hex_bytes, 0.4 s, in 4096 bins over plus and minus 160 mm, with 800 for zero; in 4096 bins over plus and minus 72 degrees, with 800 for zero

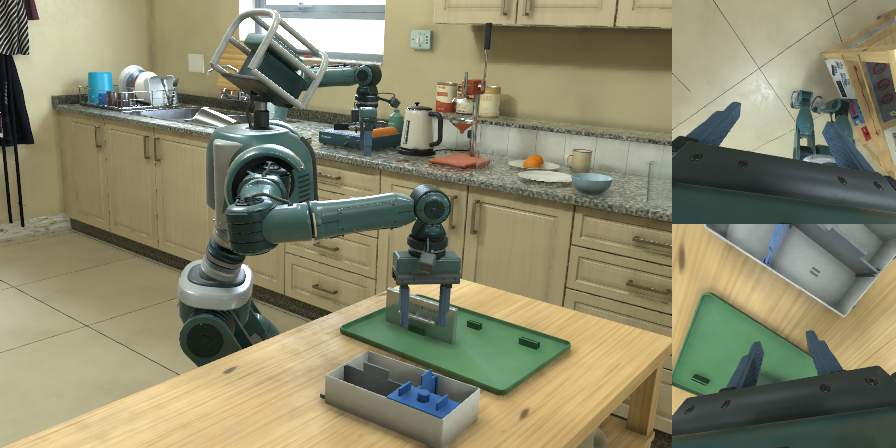R 168 489 1176, 1 100 -1, -99 1 -11, 57. L 94 329 2052, 0 100 0, 6 0 -100, 110. Base. Camera 599, 1 26 97, 100 -3 0

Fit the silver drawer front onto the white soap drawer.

2C26C57F380180B54991C800800800800800800000800800800
